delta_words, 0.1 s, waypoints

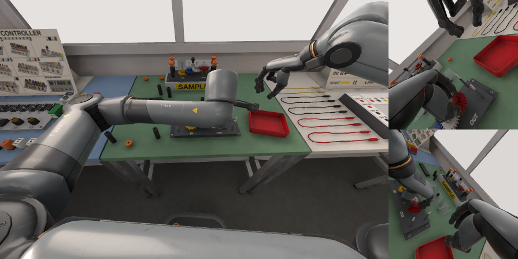R 248 269 383, 0 100 0, -51 0 86, 25, tips 17 26 123, 25 68 124, 6 68 125, -13 41 66. L 107 371 363, -1 100 0, -27 0 -96, 20, tips 17 -28 123, 25 -64 124, 6 -65 125, -14 -43 56. Base. Camera 1246, 0 78 62, 100 0 0

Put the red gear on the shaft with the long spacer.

R right 0 close 1t500500500i500500500m500499500r500500500 L down 1 ccw 1 close 14t500493498i500504499m500504499r500501500 B500500500
